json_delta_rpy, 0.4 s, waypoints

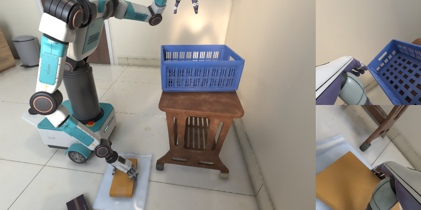R 315 -268 53, -6 -8 -100, 99 14 -7, 93, tips 16 -16 120, 22 110 117, 4 105 123, -13 108 118, -28 98 100. L 561 275 789, 0 0 -100, -100 0 0, 93, tips 15 10 122, 21 -103 119, 4 -105 123, -13 -106 119, -28 -102 98. Camera 589 -847 897, -14 83 -54, 99 16 0

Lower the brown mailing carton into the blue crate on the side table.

{"right": {"position": {"x": -2.6, "y": -0.6, "z": 50.7}, "rotation": {"roll": 0.0, "pitch": 0.0, "yaw": -0.1}, "thumb": {"thumb_x": -2.0, "thumb_y": 21.2, "thumb_z": 3.1}, "index": {"index_x": -1.2, "index_y": -22.5, "index_z": 6.0}, "middle": {"middle_x": 0.0, "middle_y": -8.5, "middle_z": 1.0}, "ring": {"ring_x": 0.5, "ring_y": -3.4, "ring_z": 1.0}, "little": {"little_x": 0.0, "little_y": 0.0, "little_z": 0.3}}, "left": {"position": {"x": -1.6, "y": -1.0, "z": 0.4}, "rotation": {"roll": 0.0, "pitch": 0.0, "yaw": -0.1}}}
